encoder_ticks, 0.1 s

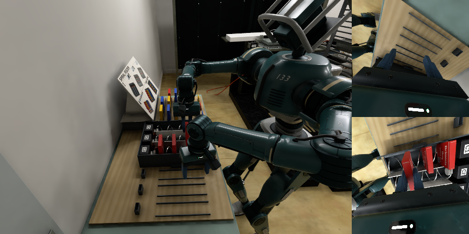R joints 87 22 -80 92 -92 91 -7, 469 -24 185, 3 13 -99, 98 -22 0, 15. L joints 98 42 -102 95 -83 79 144, 497 186 148, 3 -6 -100, 100 4 3, 72. Torso joints 425. Base. Camera 640 605 678, -16 -82 -55, -97 22 -5
3035,2293,1134,3100,1006,3083,1968,15,3168,2523,883,3128,1098,2949,3688,72,425,0,0,2048

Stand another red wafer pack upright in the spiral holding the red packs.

3022,2293,1126,3101,994,3071,1969,12,3168,2524,883,3128,1098,2949,3688,72,425,0,0,2048
